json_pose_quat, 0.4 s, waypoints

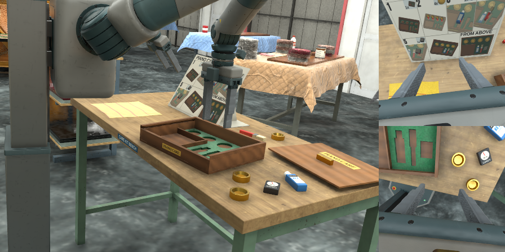R 411 -215 190, 0 0 -100, 29 -96 0, 85. L 504 476 234, 60 16 -79, 25 -97 0, 85. Base. Camera -137 -1326 526, 37 89 -28, 93 -36 9
{"right": {"position": [0.411, -0.215, 0.190], "rotation": [0.001, 0.989, 0.146, 0.001], "gripper": 0.085}, "left": {"position": [0.504, 0.476, 0.234], "rotation": [0.042, -0.937, -0.121, -0.325], "gripper": 0.085}, "base": [0.000, 0.000, 0.000]}

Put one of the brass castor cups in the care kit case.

{"right": {"position": [0.410, -0.216, 0.191], "rotation": [0.002, 0.989, 0.146, 0.001]}, "left": {"position": [0.503, 0.476, 0.234], "rotation": [0.041, -0.938, -0.121, -0.322]}, "base": [0.048, -0.059, 0.038]}
